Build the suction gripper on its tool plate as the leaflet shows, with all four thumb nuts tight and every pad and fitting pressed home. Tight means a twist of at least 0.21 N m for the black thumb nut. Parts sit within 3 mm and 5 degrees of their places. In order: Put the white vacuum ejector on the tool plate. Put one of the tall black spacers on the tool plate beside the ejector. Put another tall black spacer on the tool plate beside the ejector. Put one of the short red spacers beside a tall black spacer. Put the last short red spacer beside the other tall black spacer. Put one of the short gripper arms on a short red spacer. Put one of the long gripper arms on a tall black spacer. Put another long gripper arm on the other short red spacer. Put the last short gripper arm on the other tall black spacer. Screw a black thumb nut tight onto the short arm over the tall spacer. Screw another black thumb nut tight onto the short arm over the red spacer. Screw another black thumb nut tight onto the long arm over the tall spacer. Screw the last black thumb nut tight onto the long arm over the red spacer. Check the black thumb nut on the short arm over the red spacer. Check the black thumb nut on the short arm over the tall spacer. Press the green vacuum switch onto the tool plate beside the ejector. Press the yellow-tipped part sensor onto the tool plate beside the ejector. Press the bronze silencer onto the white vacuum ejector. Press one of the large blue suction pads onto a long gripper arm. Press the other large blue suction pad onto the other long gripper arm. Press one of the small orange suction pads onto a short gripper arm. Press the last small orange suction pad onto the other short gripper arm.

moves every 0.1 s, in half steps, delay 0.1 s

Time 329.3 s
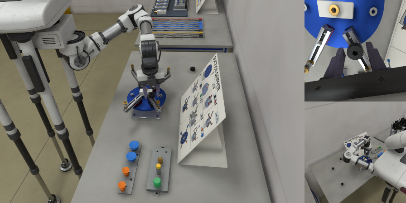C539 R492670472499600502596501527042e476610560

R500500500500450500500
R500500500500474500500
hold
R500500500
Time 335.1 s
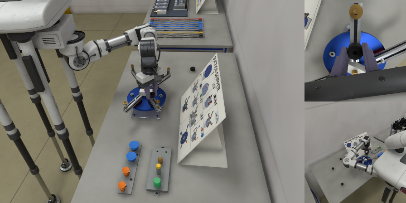C539 R492670472501600499418501443027e483635559

hold
R500500500500500500515
hold
hold
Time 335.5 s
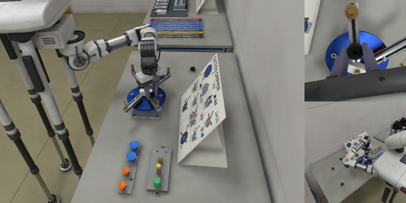C539 R492670472501600499415501447028e483635559

hold
hold
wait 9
R500500500500486500500
R500500500500462500500
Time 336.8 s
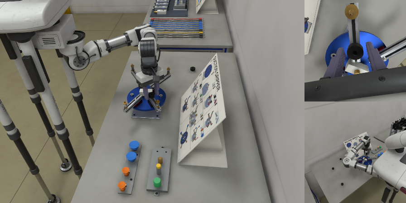C539 R492670472501600499416501446042e483635559

R500500500500442500500
R500500500500436500500
R500500500500436500500
R500500502500436500500
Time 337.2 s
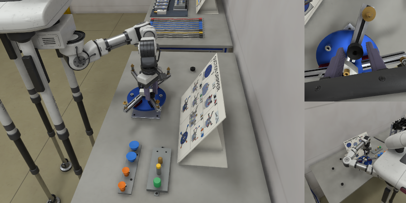C539 R492670472502600500443501418042e482633559

R500500502500434500500
R500500500500434500500
R500500500500436500500
R500500500500436500500
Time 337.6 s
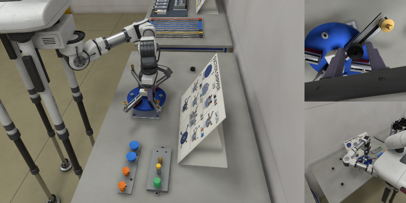C539 R492670472502600501492501400042e481628560

R500500500500436500500
R500500500500436500500
R502500500500434500500
R500500500500434500500
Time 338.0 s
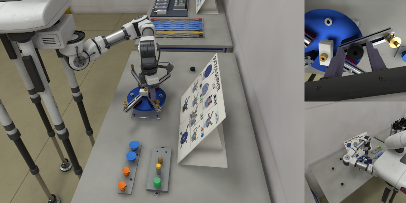C539 R492670472501600502532501405042e481625560

R500500500500436500500
R500498500500436500500
R500498500500436500500
R498500500500436500500
